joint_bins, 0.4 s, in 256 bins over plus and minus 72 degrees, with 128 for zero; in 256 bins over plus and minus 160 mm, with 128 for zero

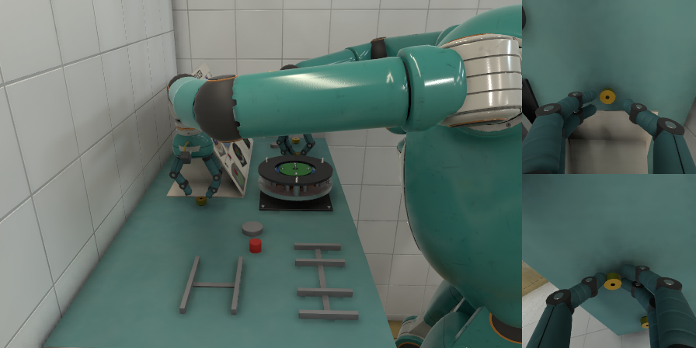R joints 78 57 -70 97 77 -93 60, 477 -244 23, -5 -21 -98, 100 -5 -3, 19, tips 0 -12 145, 12 25 147, -12 22 149. L joints 87 42 -71 71 -92 80 68, 574 124 41, 0 -10 -100, 93 36 -4, 35, tips 0 27 145, 12 -25 147, -12 -26 146. Torso joints 462. Base. Camera 41 829 452, 43 -81 -39, -89 -46 0

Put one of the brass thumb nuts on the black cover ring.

127 128 128 128 127 129 128 8 128 128 128 128 128 128 128 128 128 128 128 128 128 128 128 128 72 128 128 128 128 128 128 128 128 128 128 128 128 128
